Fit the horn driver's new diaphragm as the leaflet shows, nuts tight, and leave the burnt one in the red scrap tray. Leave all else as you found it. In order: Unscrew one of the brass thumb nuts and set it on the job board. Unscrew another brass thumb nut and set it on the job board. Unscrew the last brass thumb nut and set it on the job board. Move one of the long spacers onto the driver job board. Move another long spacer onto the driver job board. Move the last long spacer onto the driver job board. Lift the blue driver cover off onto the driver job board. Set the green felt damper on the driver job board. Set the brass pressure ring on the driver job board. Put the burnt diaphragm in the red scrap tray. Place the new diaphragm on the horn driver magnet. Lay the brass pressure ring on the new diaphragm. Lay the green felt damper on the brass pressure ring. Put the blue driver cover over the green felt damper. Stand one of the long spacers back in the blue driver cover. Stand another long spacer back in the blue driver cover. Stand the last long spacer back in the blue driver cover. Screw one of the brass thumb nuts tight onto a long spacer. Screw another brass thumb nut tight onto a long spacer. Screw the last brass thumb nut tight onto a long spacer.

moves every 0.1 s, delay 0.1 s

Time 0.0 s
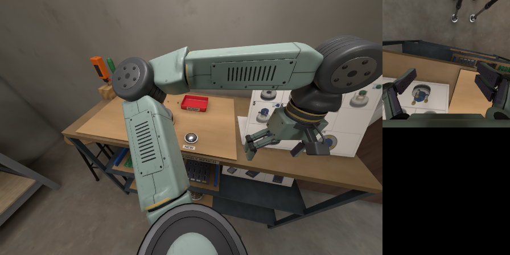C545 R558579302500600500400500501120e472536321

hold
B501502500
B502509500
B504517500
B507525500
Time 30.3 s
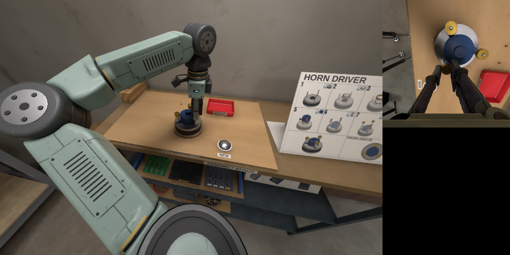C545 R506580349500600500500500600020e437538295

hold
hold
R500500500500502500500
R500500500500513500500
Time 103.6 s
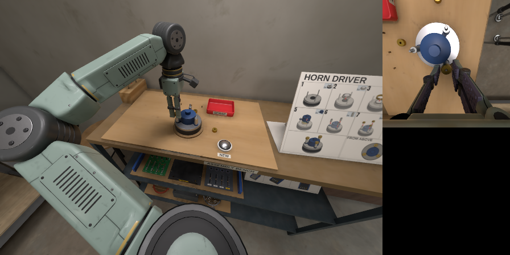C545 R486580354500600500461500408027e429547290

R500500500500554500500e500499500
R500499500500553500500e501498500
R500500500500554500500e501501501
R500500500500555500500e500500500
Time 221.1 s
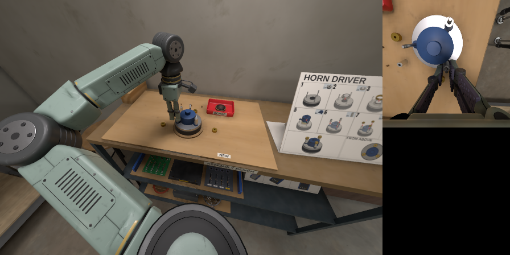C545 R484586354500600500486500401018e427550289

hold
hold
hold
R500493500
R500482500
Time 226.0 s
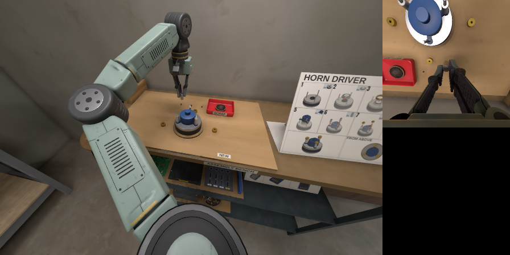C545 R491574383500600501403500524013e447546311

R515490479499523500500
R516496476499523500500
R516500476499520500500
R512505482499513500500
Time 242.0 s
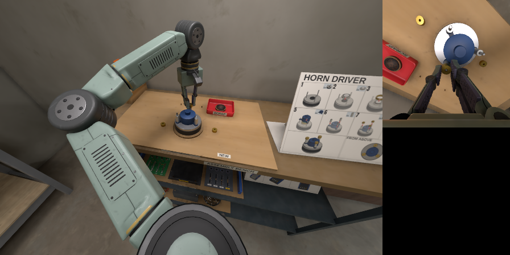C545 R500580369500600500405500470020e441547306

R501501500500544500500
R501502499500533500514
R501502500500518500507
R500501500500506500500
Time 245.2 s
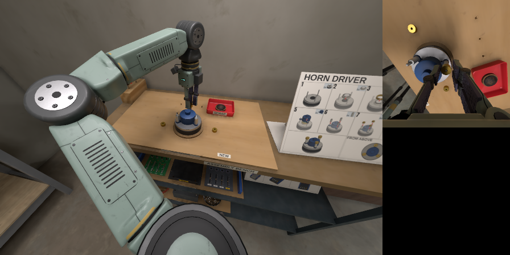C545 R500580369500600500536500593028e443538302

R500500500500457500500
R500500500500467500500
R500500500500482500500
hold
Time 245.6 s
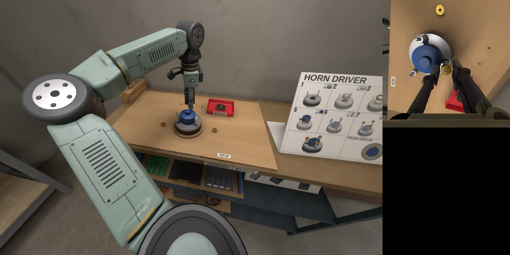C545 R500580369500600500478500598028e443536301

R500500500
R500500500500500500484
hold
R500500500
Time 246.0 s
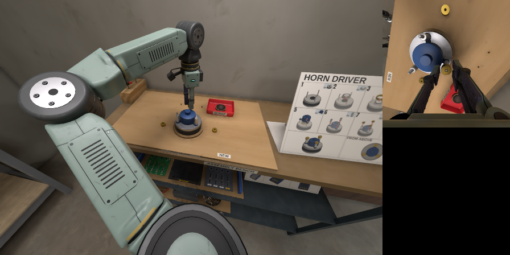C545 R500580369500600500476500597026e443536301

hold
hold
hold
hold
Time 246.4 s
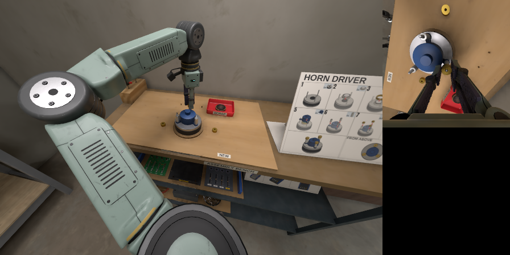C545 R500580369500600500477500597021e443536301

hold
hold
hold
R500500501500512500500
R500500500500527500500e497512506
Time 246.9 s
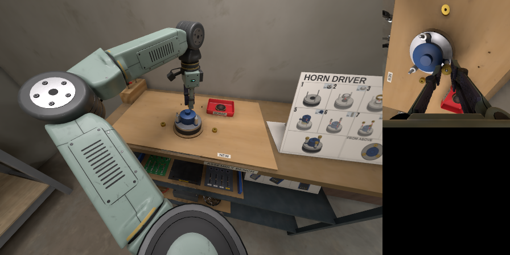C545 R500580369500600500479500598020e443537301

R500500500500540500500
R500500501500549500500
R500500501500554500500
R500500501500555500500
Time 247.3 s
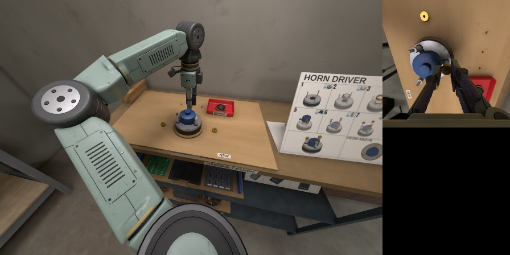C545 R500581369500600499541501591020e442544304

R500500501500553500500
R500500501500554500500e500508504
R500500501500554500500e500503501
R500500501500555500500e500502501
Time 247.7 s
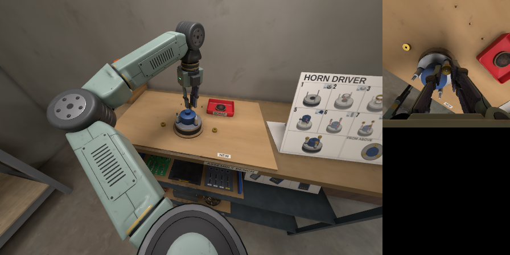C545 R500580369500600500594501533020e441547306

R500500501500554500500e500498499
R501500501500553500500
R501500501500554500500e500498499
R501500500500555500500
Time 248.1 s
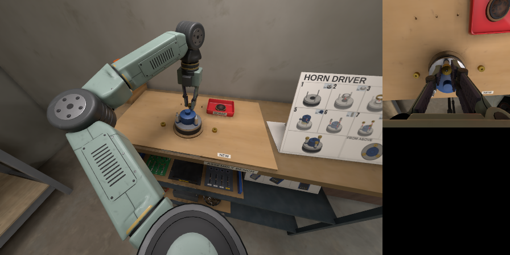C545 R499580369499600500589500454020e441547306

R500500500500554500500e499503501
R500500500500553500500e500496498
R500500500500553500500
R500500500500553500500e500499499
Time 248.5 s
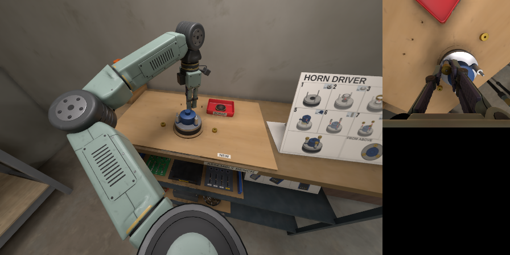C545 R499581369499600500527501404020e441548306

R500500500500554500500e499500499
R500500499500554500500e500498499
R500500499500554500500e500498499
R500500499500555500500
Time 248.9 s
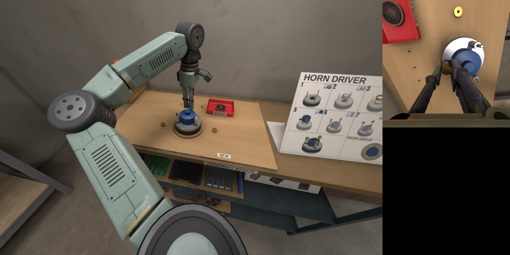C545 R500581369500600501448501414020e441547306

R500500499499554500500e500500500
R500500499499554500500
R499500499500555500500e500499500
R499500499500553500500e499498498
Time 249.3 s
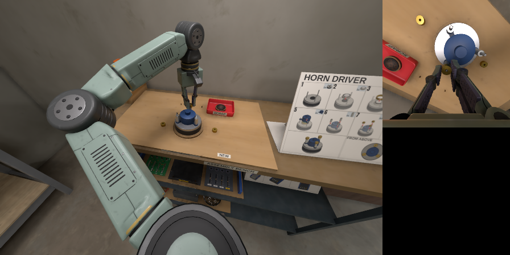C545 R500581369501600500402501480020e441548306

R499500499500543500500
R499500499500532500515
R499500500500518500507
R499500500
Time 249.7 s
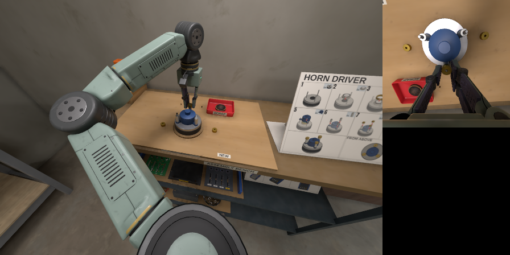C545 R500581369501600500407501537024e441550307

hold
R500500500500498500500
R500500500500488500500
R500500500499475500500
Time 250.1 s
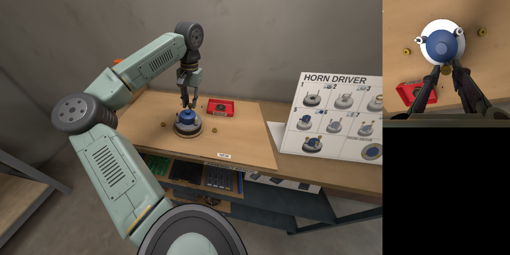C545 R499581369501600500407501536028e441550307

R500500500500461500500e501486494
R500500500500451500500
R500499500500446500500
R500500500500446500500
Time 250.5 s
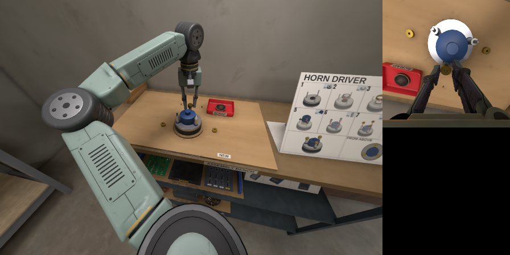C545 R499581369500600500403500474028e441543304

R500500500500447500500
R500499499500446500500e501492496
R500499500500446500500
R500501500500447500500e500502501
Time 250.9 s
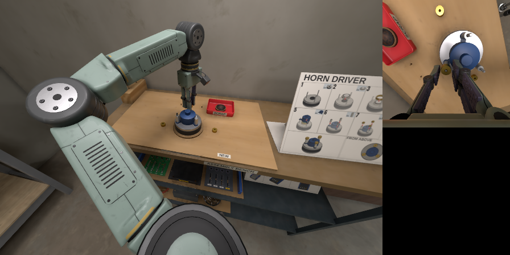C545 R500581369500600500453500412028e442538302

R500500500500446500500
R500501500500446499500e500499499
R500500500500447500500e500500500
R500500500500447500500e500503502
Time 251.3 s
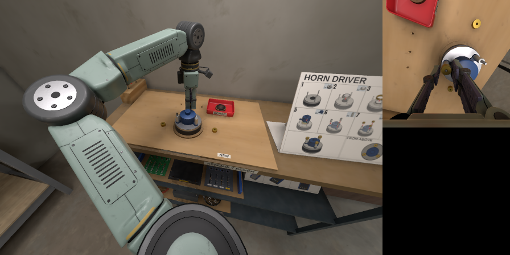C545 R499581369500600500532500405028e442538302

R500500500500447500500e500500500
R500500500500447500500e500501501
R500500500500447500500e500500501
R500500501500445500500e500502501
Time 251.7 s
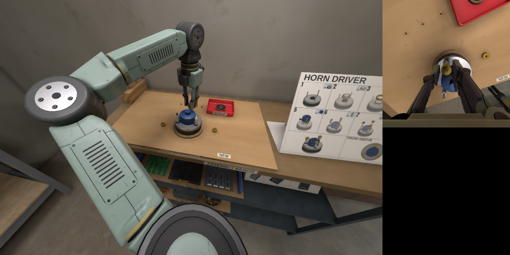C545 R500581369500600500591500458027e442539302

R500500500500446500500e501499500
R500500500500446500500e500501501
R500500500500446500500e500500501
R500500500500447500500e501497499
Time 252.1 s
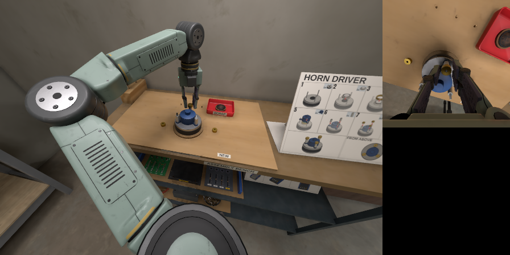C545 R499581369500600500593500537027e442539302

R500500500500446500500e501499500
R500500500500446500500e501499500
R500500500500447500500e500501501
R500500500500448500500
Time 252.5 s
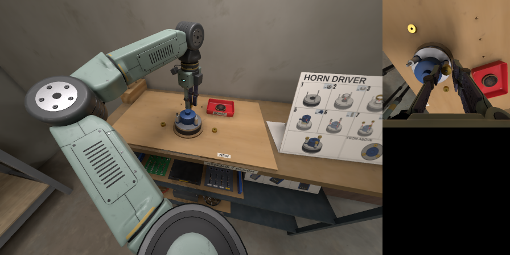C545 R499581369500600500536500593027e442539302

R500500500500457500500e500499500
R499500500500467500500e499506503
R500501500500483500500
hold
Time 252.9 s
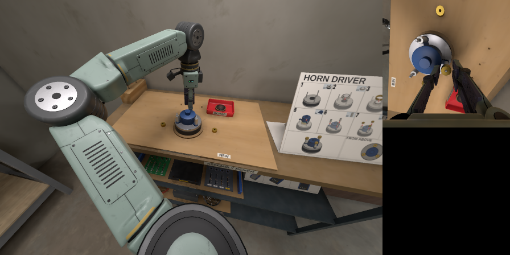C545 R499581369500600500478500598028e442539302

R500499500500499500500
R500500500500500500484
R500500500
hold
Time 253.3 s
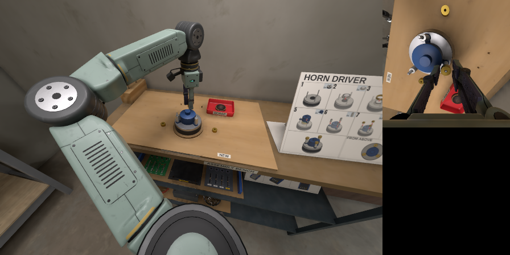C545 R499581369500600500477500597025e442539302

hold
hold
hold
hold
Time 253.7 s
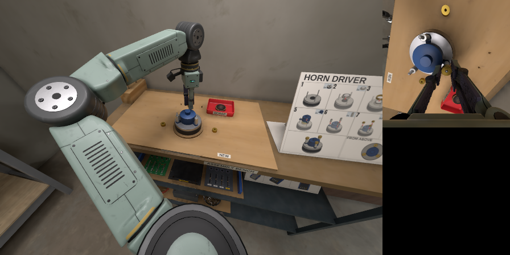C545 R499581369500600500477500597021e442539302

hold
hold
hold
R500499501500512500500
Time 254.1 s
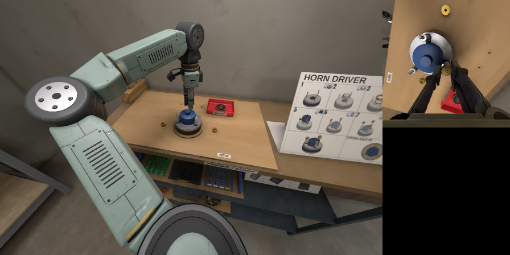C545 R499581369500600500477500597020e442539302

R500499501500527500500
R500499501500540500500
R500499501500549500500
R500499501500553500500e498518509
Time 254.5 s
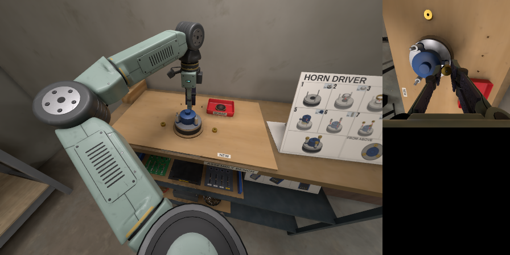C545 R499581369500600500532500595020e441543304

R500499501500554500500
R500499500500554500500e500504502
R500499500500554500500
R500500500500555500500e500504502
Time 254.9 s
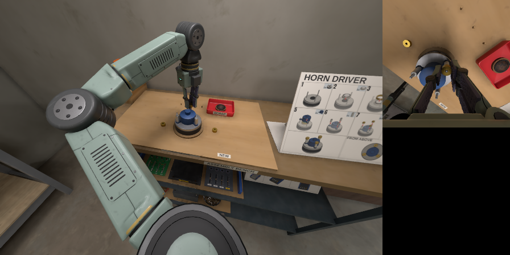C545 R499581369499600500591500542020e441548306

R500500500500554500500e500498499
R500500500500554500500
R500500500500555500500e500497499
R500500500499554500500
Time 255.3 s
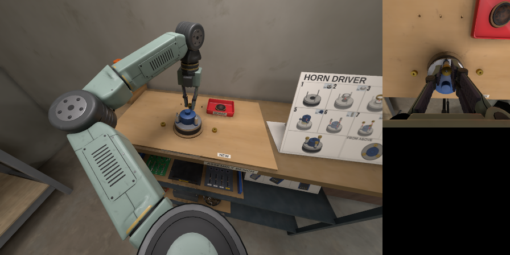C545 R500581369500600500593500462020e441547306

R500500499500554500500e500503502
R500500499500554500500e500498499
R500500499500553500500
R500500499500555500500e500498499
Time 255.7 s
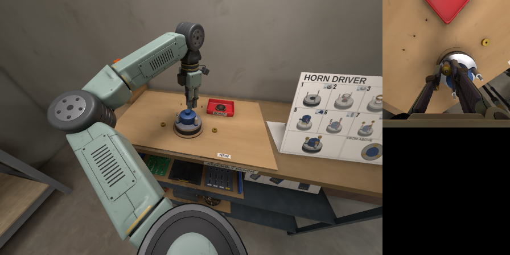C545 R500581369500600501537501407020e441549306

R499500499500555501500e500498499
R499500499500553501500e501496499
R499500499500554500500e500498499
R499500500500553500500
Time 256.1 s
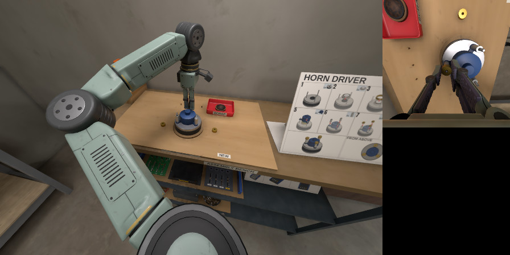C545 R500581369500600501466501406020e441547306

R499500500500554500500e500500500
R499500500500554500500
R499500500500554501500e500500500
R499500500500553501500e500498499
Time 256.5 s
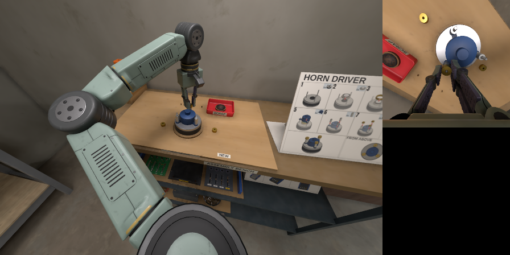C545 R500581369501600500405501470020e441548306

R499500500500552500500
R499500500500543500500
R499500500500532500515
R499500501500518500507
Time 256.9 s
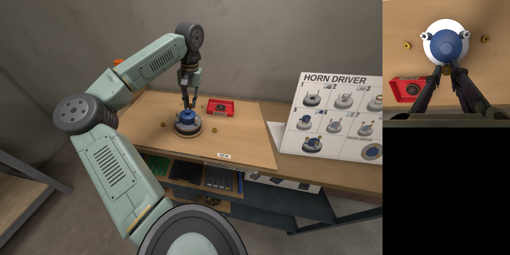C545 R500581369501600500406501534021e441551308

R499500501500506500500
hold
R501500500500498500500
R501500500500487500500
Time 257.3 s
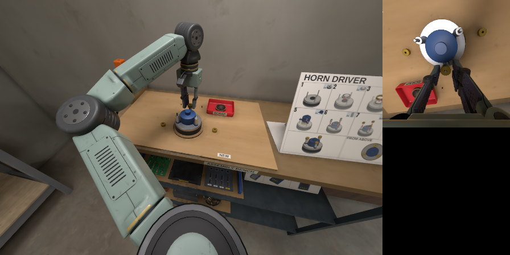C545 R499581369501600500408501539028e441552308

R500500500500475500500e500490495
R500500500500461500500
R500499499500451500500
R500499500500448500500
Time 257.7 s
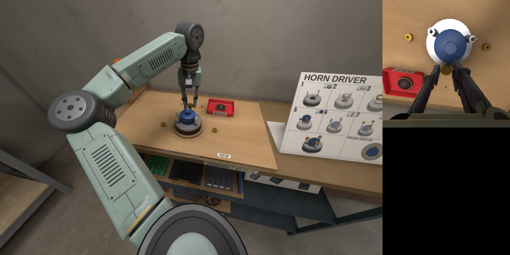C545 R500581369500600500401500484027e441547305

R499499500500446500500
R500500500500445500500
R500500500500447500500
R500500500500447500500e501493496
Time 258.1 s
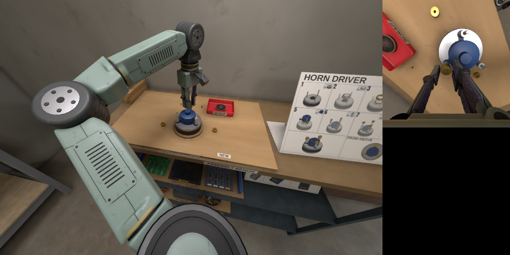C545 R500581369500600500443500418027e442540302

R499500500500446500500
R500500500500446500500e499501500
R500500500501446500500
R501501500500447500500e500500500
